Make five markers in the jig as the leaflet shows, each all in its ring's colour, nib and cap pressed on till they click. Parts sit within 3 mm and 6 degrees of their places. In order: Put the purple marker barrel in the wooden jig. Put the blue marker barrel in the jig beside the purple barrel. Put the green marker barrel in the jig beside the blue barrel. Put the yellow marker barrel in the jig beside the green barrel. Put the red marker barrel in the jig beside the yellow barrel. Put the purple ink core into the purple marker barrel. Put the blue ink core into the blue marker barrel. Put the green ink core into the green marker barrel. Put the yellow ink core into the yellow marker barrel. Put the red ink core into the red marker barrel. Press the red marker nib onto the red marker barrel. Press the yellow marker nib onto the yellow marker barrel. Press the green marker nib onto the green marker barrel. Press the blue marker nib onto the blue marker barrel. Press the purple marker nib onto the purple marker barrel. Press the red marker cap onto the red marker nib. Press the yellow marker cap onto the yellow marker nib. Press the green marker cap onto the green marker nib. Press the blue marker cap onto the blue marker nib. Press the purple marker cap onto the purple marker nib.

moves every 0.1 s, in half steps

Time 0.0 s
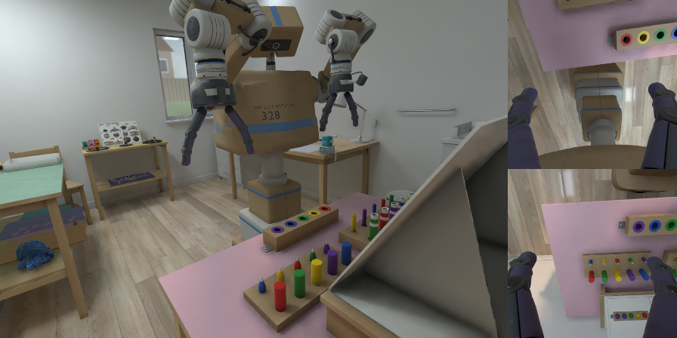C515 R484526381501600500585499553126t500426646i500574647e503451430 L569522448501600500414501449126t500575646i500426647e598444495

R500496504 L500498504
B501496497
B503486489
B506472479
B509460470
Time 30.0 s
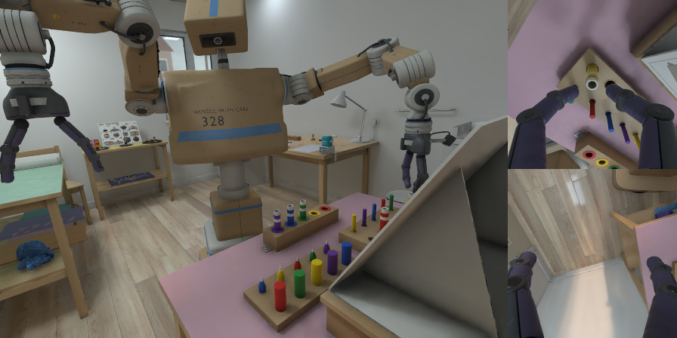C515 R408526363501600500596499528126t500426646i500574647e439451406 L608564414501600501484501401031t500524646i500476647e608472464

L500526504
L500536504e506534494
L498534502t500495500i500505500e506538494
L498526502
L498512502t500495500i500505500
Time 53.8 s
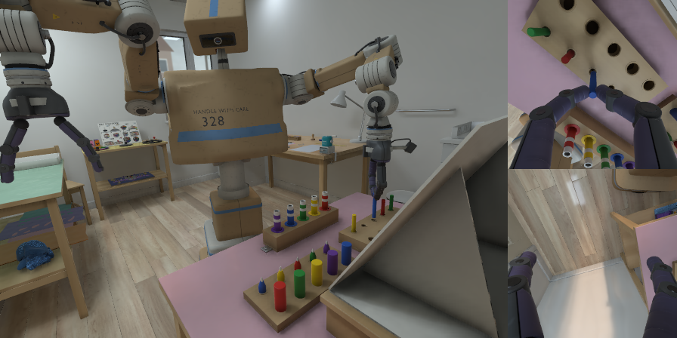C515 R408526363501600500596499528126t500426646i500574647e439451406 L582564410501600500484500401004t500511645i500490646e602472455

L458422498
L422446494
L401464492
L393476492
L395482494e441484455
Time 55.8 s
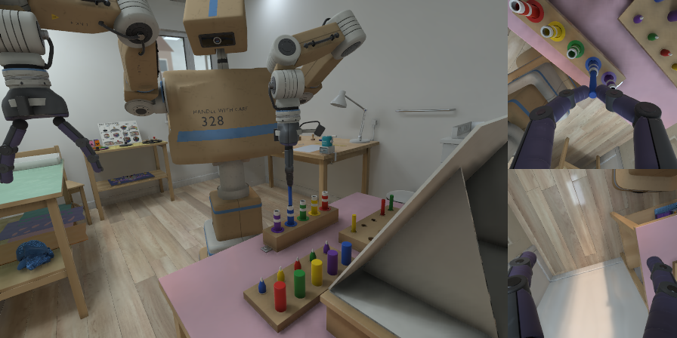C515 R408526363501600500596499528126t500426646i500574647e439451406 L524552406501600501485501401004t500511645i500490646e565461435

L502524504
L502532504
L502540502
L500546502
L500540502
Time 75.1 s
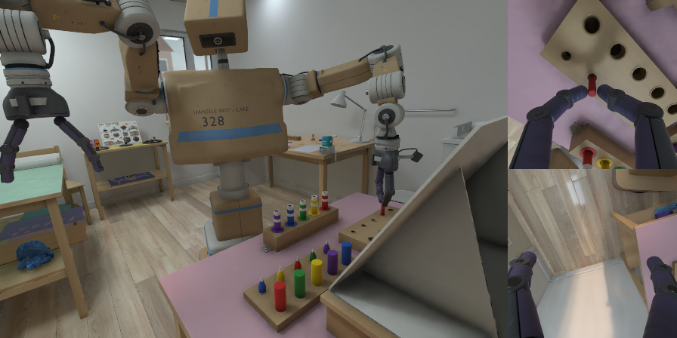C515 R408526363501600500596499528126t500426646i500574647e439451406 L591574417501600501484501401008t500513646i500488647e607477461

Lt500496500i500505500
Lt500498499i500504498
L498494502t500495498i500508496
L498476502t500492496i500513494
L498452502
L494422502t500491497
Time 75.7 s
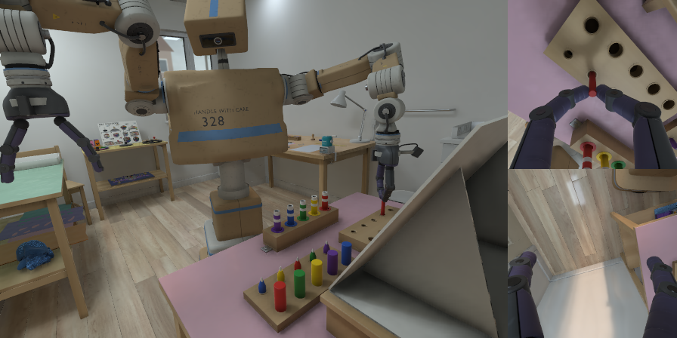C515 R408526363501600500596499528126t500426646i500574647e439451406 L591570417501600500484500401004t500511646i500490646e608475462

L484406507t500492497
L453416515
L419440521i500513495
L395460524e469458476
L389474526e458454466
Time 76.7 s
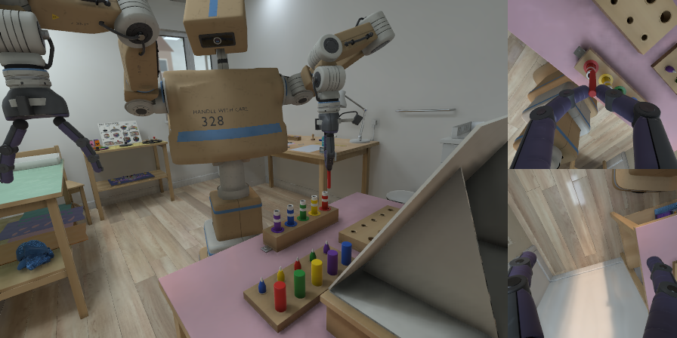C515 R408526363501600500596499528126t500426646i500574647e439451406 L553548426501600500485500401004t500511646i500490647e594457455

hold
L498498502
hold
L498500504
L498506506
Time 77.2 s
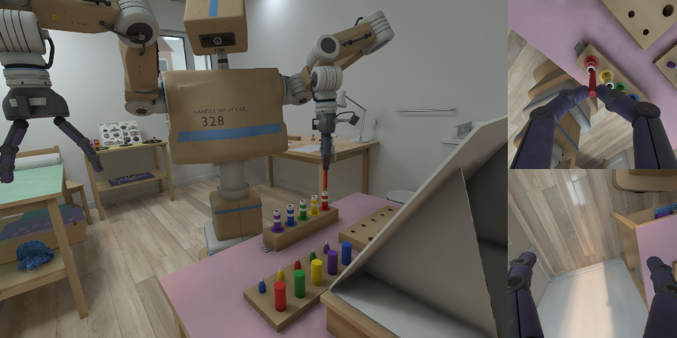C515 R408526363501600500596499528126t500426646i500574647e439451406 L552548426501600501484501401004t500511646i500490647e593457454

L496514508
L498518506
L498520504
L498526504
L498532504
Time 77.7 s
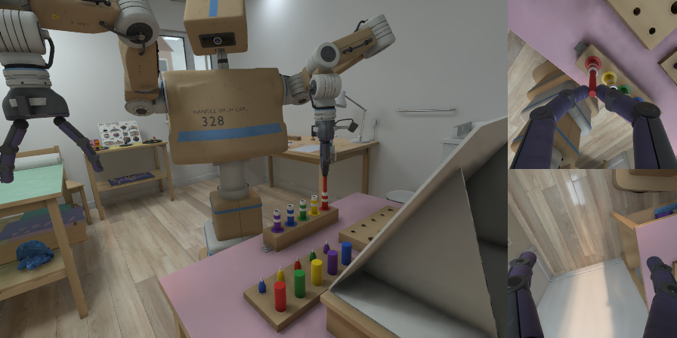C515 R408526363501600500596499528126t500426646i500574647e439451406 L552554427501600501484501401004t500511646i500490647e593461452

L498540502
L498544502
L498540502
L500532500t500494497i500510496
L500520500t500498499i500503499
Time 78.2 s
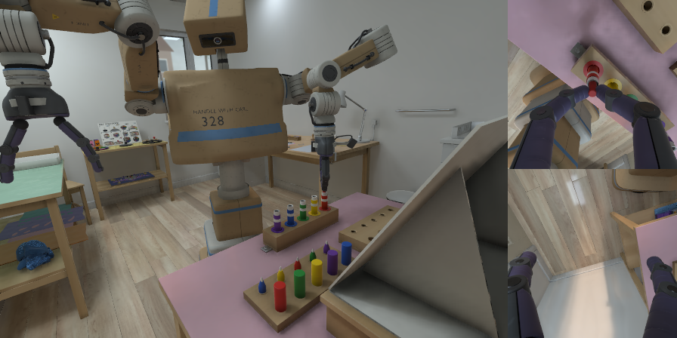C515 R408526363501600500596499528126t500426646i500574647e439451406 L552565427501600501484501401004t500511646i500490647e593468448

L500508502t500501500i500499500
L500502502t500503500i500497500
Lt500505500i500495500
Lt500508500i500491500
Lt500505500i500493500
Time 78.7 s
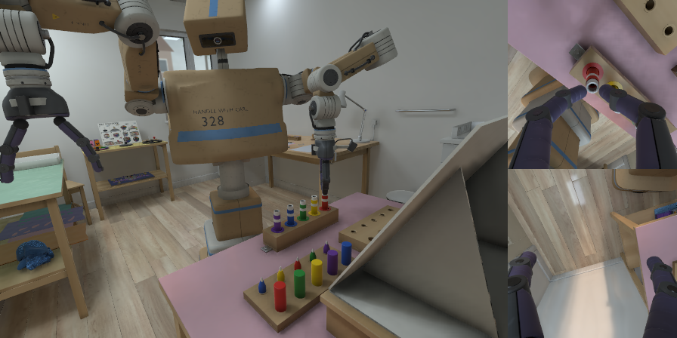C515 R408526363501600500596499528126t500426646i500574647e439451406 L552567427501600501484501401016t500517646i500484647e593469447

Li500496500
hold
hold
L502498504
hold
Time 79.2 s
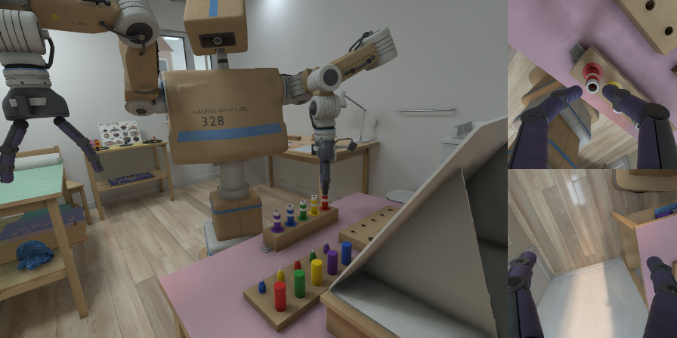C515 R408526363501600500596499528126t500426646i500574647e439451406 L552567427501600501484501401022t500520646i500481647e594469447

L500496502
hold
hold
R485500513t500512500i500488500e494494500 L500484502
R467502522500502500500e488488503 L504468498
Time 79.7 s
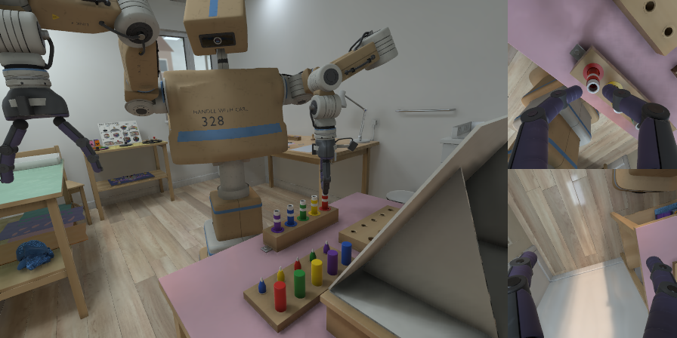C515 R407526363501600500596499528125t500429647i500570647e439451406 L552565427501600501484501401022t500520646i500481647e594468448

R446506535500506500500t500510499i500490499e478478505 L517450485
R431510546500506500500t500507499i500490499e468472508 L532442472
R425512550500506500500t500506500i500489500e463470510 L544444459
R421512555500506502500t500506500i500488500e462480502 L551446449
R423512553500506502500t500506500i500488500 L553452449
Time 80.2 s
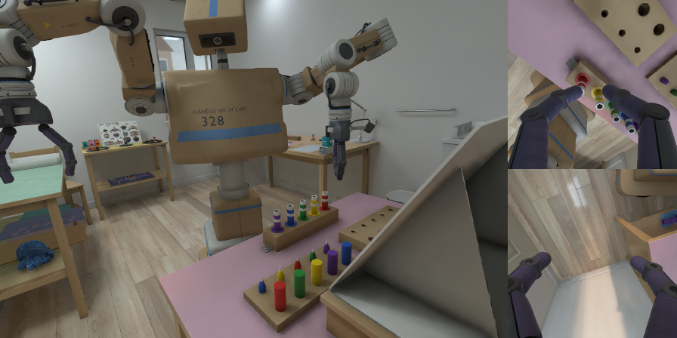C515 R389529375502600500597499523091t500444646i500551647e430444408 L561552418500600501484501401022t500520646i500480647e596461454

R423512551500508502500t500507500i500488500 L551456451
R421512551500508502500t500508500i500488500 L540466462
R421510549500506502500t500508500i500488500 L525478477e488486497
R419512551502506502500t500508500i500488500 L512488491
R419512551502508502500t500508500i500488500 L504494498
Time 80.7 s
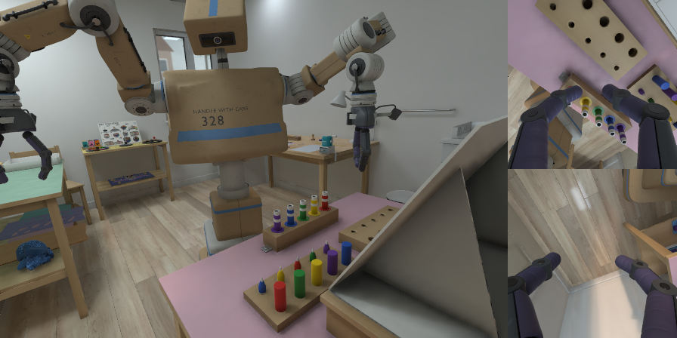C515 R368533388501600500599499517061t500456646i500533647e417445404 L570545409500600501484501401022t500520646i500480647e595458455

R423512547500508502500t500509500i500489500
R426512544500506500500t500512500i500495500 L500498502
R446508535500504500500t500512500i500496500
R465504526t500512500
R485500515500502502500t500502499i500493498
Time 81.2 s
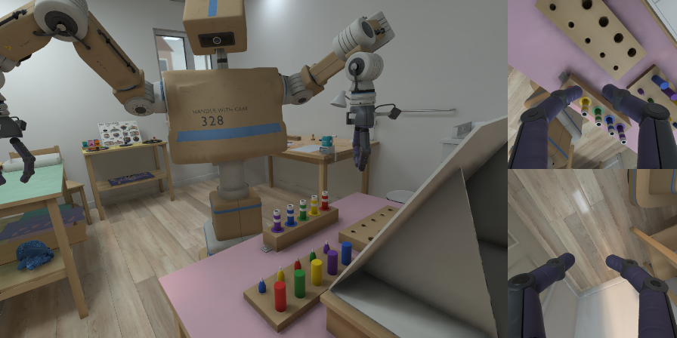C515 R352536397501600500599499512033t500473646i500523647e402446403 L570544409501600501484501401022t500520646i500480647e594458455

R496498506t500509497i500483494
Rt500504499i500495499
Rt500510498i500491497
Rt500499502i500510503
Rt500497502
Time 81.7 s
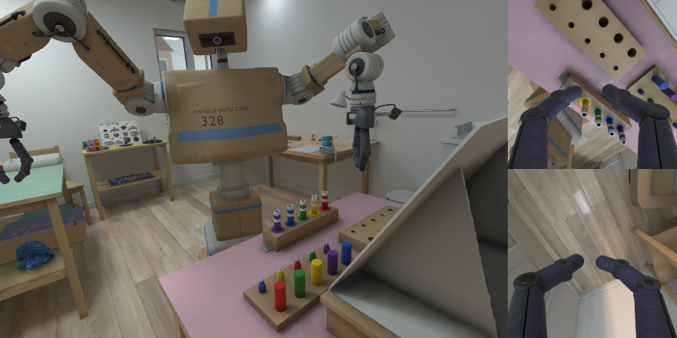C515 R351536398501600500599499512013t500482644i500512643e402447403 L570545409501600501484501401022t500520646i500480647e594458455

R502496504
R502494504
hold
hold
hold
B500500502
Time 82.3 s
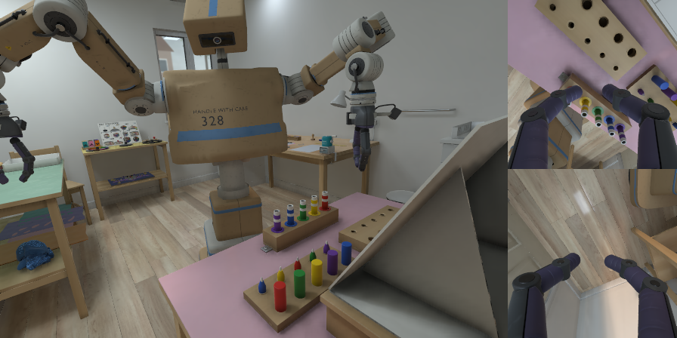C515 R351536398501600500599499512028t500478646i500522646e402446403 L570545409501600501484501401022t500520646i500480647e594458455

B499501507
B497502515
B495503523
B494504531
B493505539
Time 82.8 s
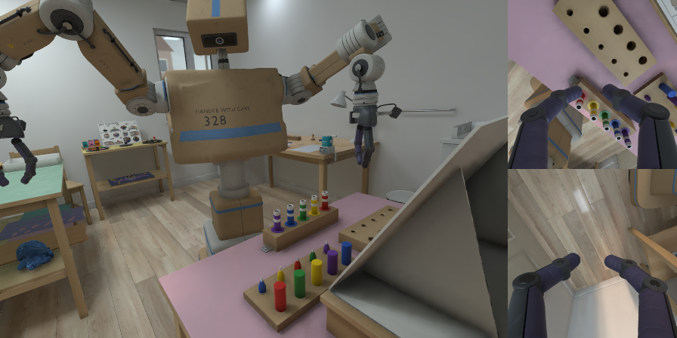C515 R358536392501600500598499518028t500478646i500522646e409446401 L576545418501600501491501400022t500520646i500480647e597457465

B492506546
B490507553
B489508559
B487509566
B486509570
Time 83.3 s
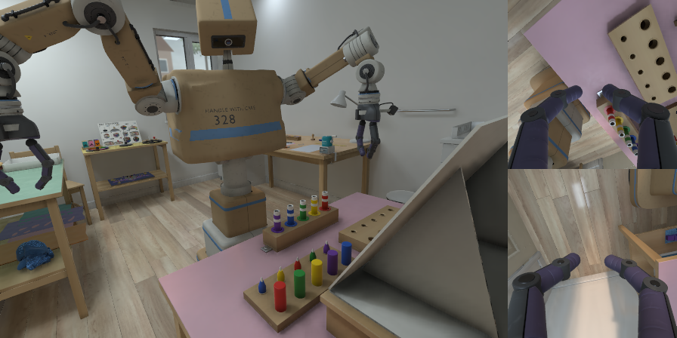C515 R381536376501600500593499537028t500478646i500522646e429446395 L589545445501600501511501401022t500520646i500480647e601457496

B486509575
B486510577
B485510581
B484510584
B483511584
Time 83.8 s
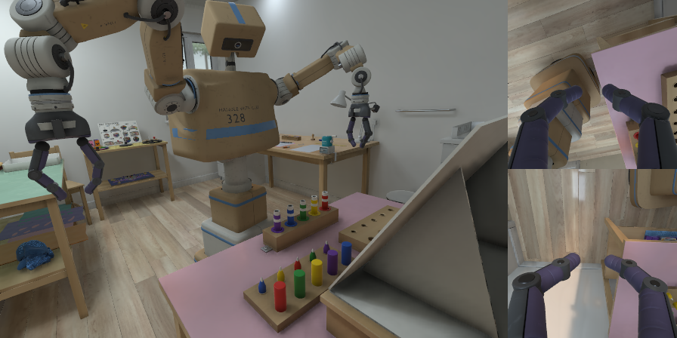C515 R415536363501600500580499560028t500478646i500522646e460446394 L598545484500600501537501407022t500520646i500480647e595458540

B483511585
B484511585
B484510583
B484510581
B485510579
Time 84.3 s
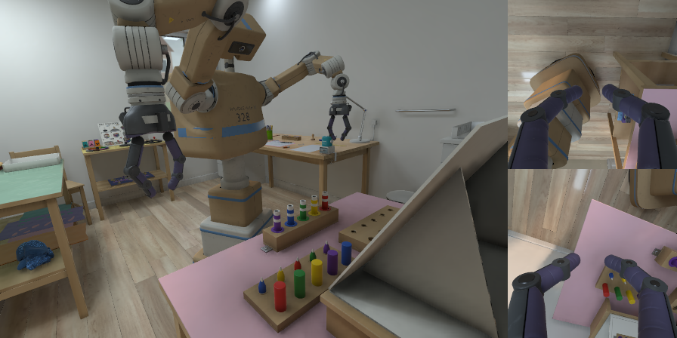C515 R462536361500600501555499584028t500478646i500522646e491446403 L594545536500600501566501425022t500520646i500480647e575458584

B486510577
B486509573
B487509568
B488508562
B489507557
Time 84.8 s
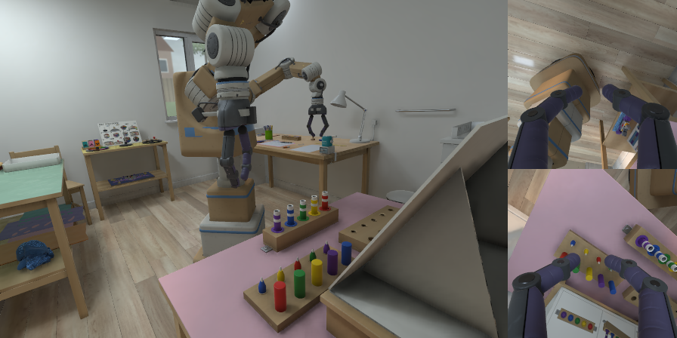C515 R497536370500600501531499595028t500478646i500522646e514446418 L579545573500600501583501444022t500520646i500480647e548458614

B491506550
B492506543
B493505534
B495504527
B497502519
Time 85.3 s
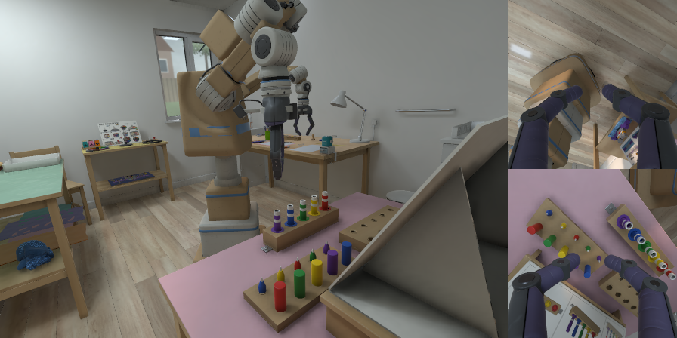C515 R516536379500600501517499599028t500478646i500522646e525446429 L567545592500600501590501457022t500520646i500480647e530458628

R498498500 B498501512
hold
hold
hold
R499514490
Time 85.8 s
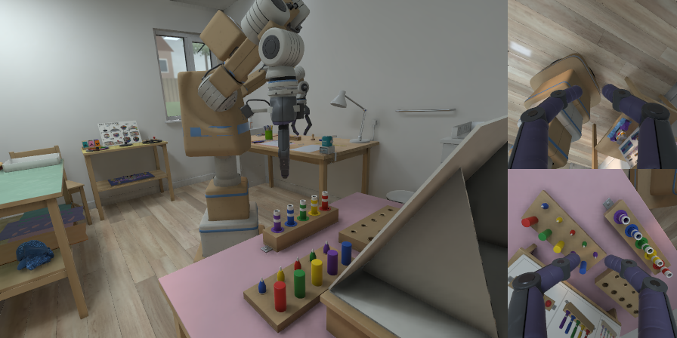C515 R518536380500600501515499599028t500478646i500522646e527446431 L565545594500600501591501459022t500520646i500480647e527458629

R503534478
R508556463
R511572453
R509586455
R506594464
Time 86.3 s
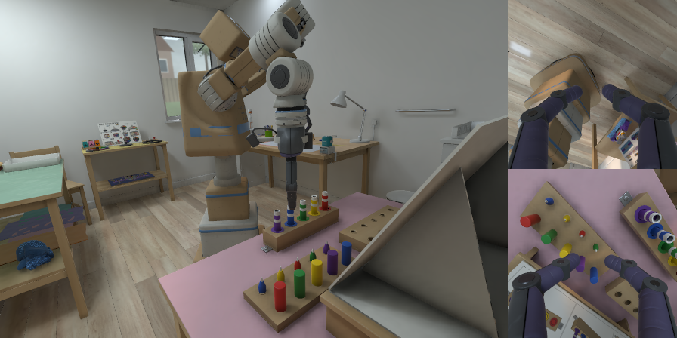C515 R521552370500600501515499599028t500478646i500522646e528457418 L565545594500600501591501459022t500520646i500480647e527458629

R503596476
R503596486
R502572492498498498500
R498546496
R496520500
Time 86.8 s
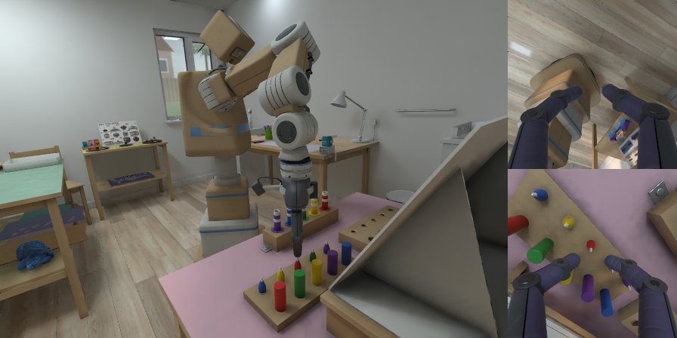C515 R522574366500600501514499599028t500478646i500522646e528472410 L565545594500600501591501459022t500520646i500480647e527458629

R496506502
hold
hold
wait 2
R500496502
hold
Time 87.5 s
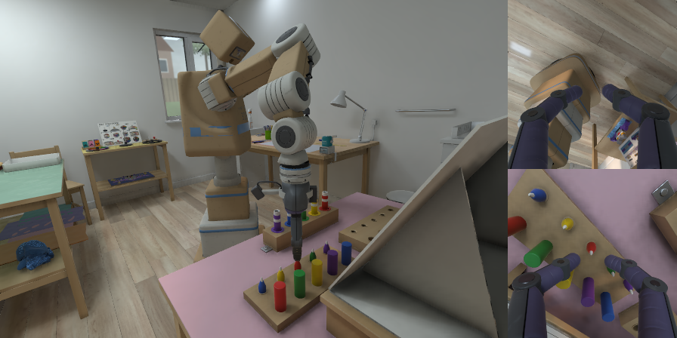C515 R522575366500600501514499599028t500478646i500522646e529473409 L565545594500600501591501459022t500520646i500480647e527458629

hold
hold
R498512500
R496528498
R496538500
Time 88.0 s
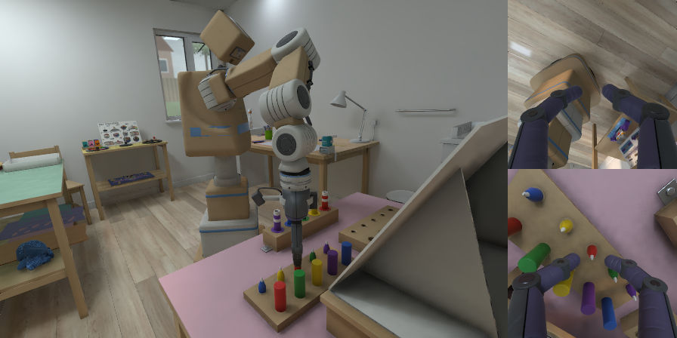C515 R522579365500600501514499599028t500478646i500522646e528476408 L565545594500600501591501459022t500520646i500480647e527458629

R498534502t500505500i500496500
R498524502498500500500
R498512502t500505500i500496500
Rt500505500i500496500
R498498502t500505500i500496500
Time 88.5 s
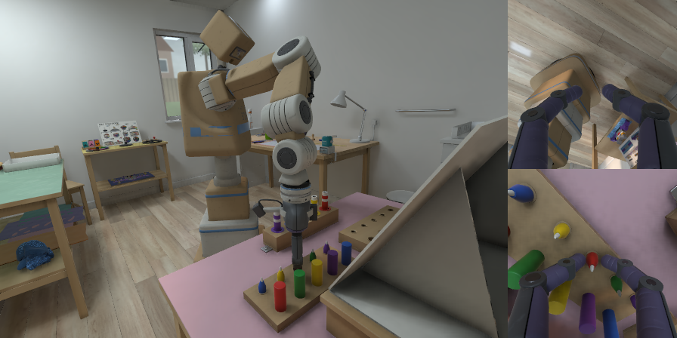C515 R522585366500600500514500599015t500485646i500517646e529480407 L565545594500600501591501459022t500520646i500480647e527458629

Rt500505500i500496500
Rt500505500i500496500
Rt500503499i500497499
R498494502t500508496i500489495
R498480502t500513493i500481491
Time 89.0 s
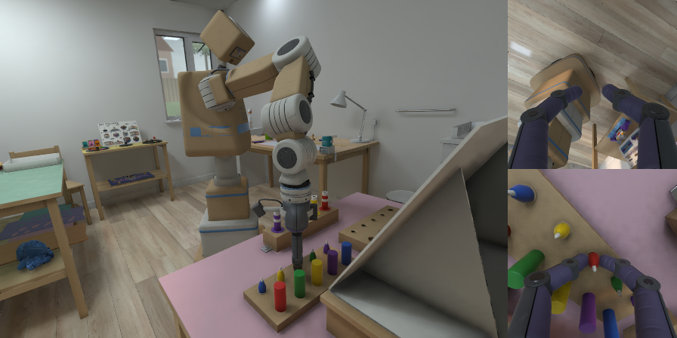C515 R522584366500600500514500599009t500488646i500514646e529480407 L565545594500600501591501459022t500520646i500480647e527458629

R500460504t500514493i500479490
R505438514t500514493
R510422529i500479491
R521428551
R532444568
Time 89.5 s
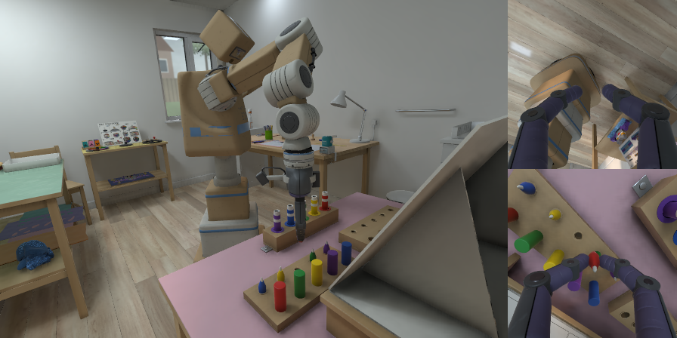C515 R525568373501600500514500599008t500489645i500514646e532468416 L565545594500600501591501459022t500520646i500480647e527458629

R541462582
R545474592
R545480594
R543482590e515476583
R543484592
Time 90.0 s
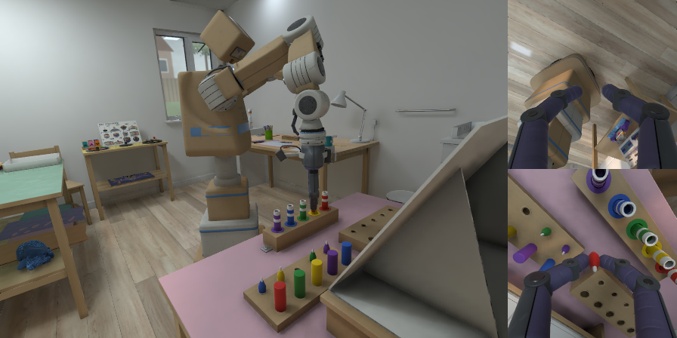C515 R538563396501600500514500599008t500489645i500514646e538461439 L565545594499600501591501459022t500520646i500480647e527457629

R543482594
R543480592
R543482588
R541486586
R539490580
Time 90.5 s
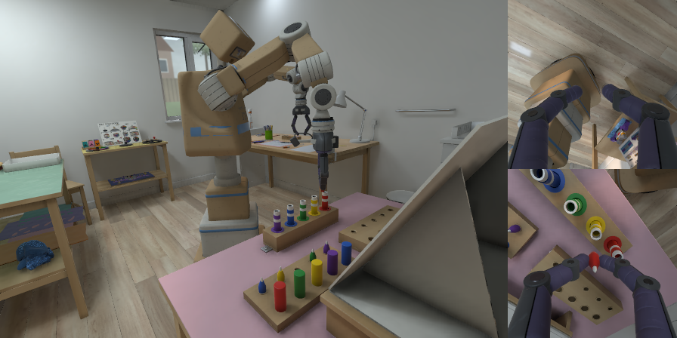C515 R549559420500600500514500599008t500489645i500514646e538457462 L565545594500600501591501459022t500520646i500480647e527457629

R527500559
R518508537
R509506518
R500502506
hold
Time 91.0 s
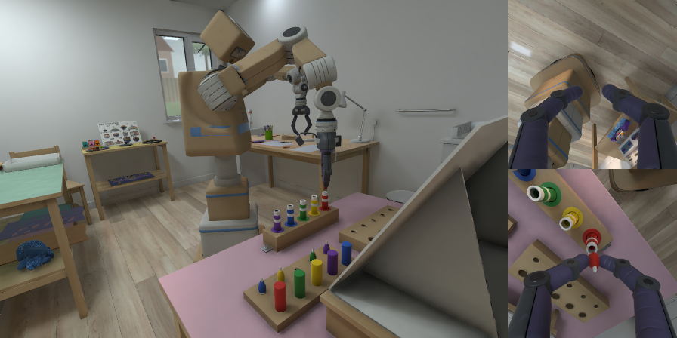C515 R553560427500600500514500599008t500489645i500514646e537458469 L565545594500600501591501459022t500520646i500480647e527457629

hold
hold
hold
R498498498
R498498496
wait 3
R494502500
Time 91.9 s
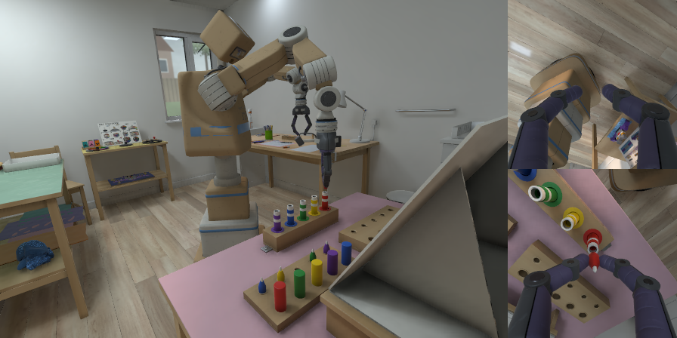C515 R553560427500600500514500599008t500489645i500514646e537458469 L565545594500600501591501459022t500520646i500480647e527457629

R492508498
R492512498
R496514498
R498516500
R498516500e506508492
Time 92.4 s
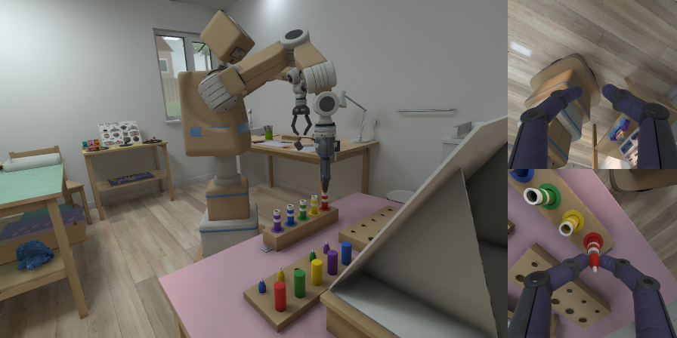C515 R552564427500600500514500599008t500489645i500514646e539460468 L565545594500600501591501459022t500520646i500480647e527457629

R498514500
R498510500
R498508498
R498506498t500510496i500484493
R498500498t500503499i500494498
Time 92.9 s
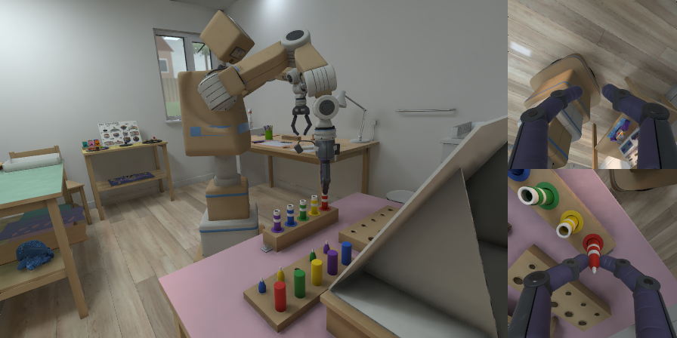C515 R552566427500600500514500599008t500489645i500514645e539461467 L565545594500600501591501459022t500520646i500480647e527457629

R496496498t500499500i500501500
R496496498t500497500i500503501
Rt500496500i500505501
Rt500490500i500508500
Rt500492500i500505500
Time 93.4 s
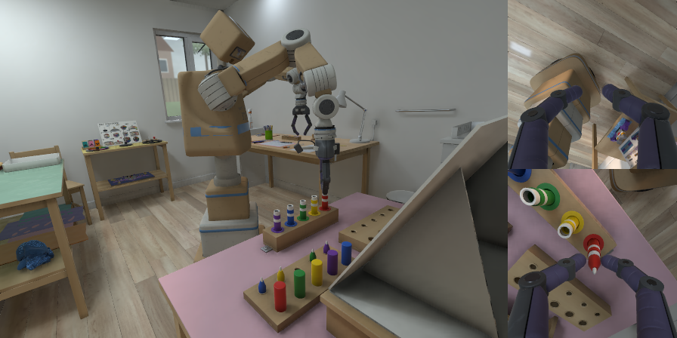C515 R552565427500600500514500599020t500483646i500520646e539460467 L565545594500600501591501459022t500520646i500480647e527457629

hold
hold
R500478500t500500501
R500456498
R496430494
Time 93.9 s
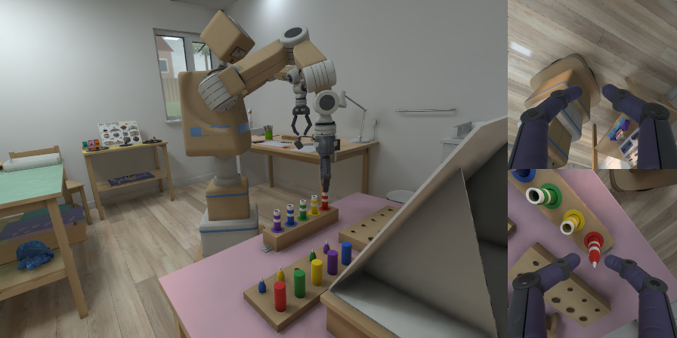C515 R552561426500600500514500599028t500478646i500522646e537458468 L565545594500600501591501459022t500520646i500480647e527457629

R489420485
R473450453
R456492426
R447522411
R447532411
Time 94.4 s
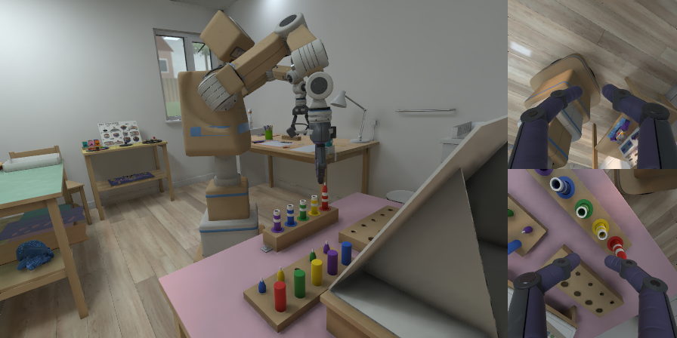C515 R544553413501600500514499599027t500478646i500522646e536453458 L565545594500600501591501459022t500520646i500480647e527457629

R449532415
R449532413e505526408
R447532415
R443532419
R443530419
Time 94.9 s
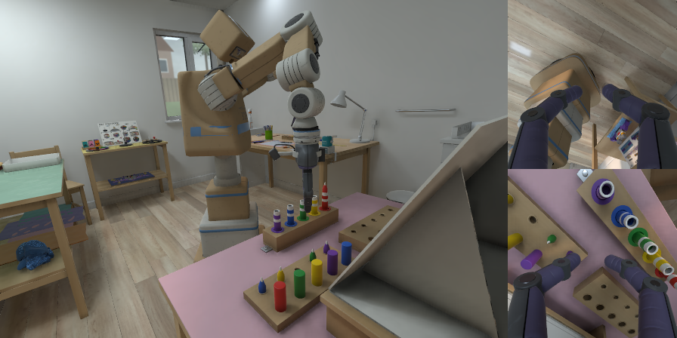C515 R532562392500600501514499599027t500478646i500522646e536460433 L565545594500600501591501459022t500520646i500480647e527457629

R447530419
R449530419
R447530415
R447528419
R449526423
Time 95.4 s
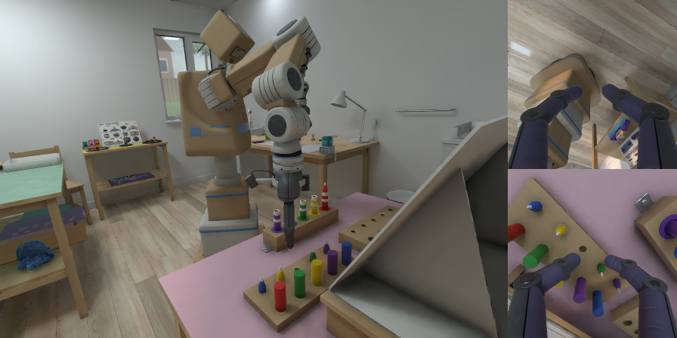C515 R519571370500600501514499599027t500478646i500522646e528470410 L565545594500600501591501459022t500520646i500480647e527457629

R461520440
R474510461
R487502483
R496498496
hold
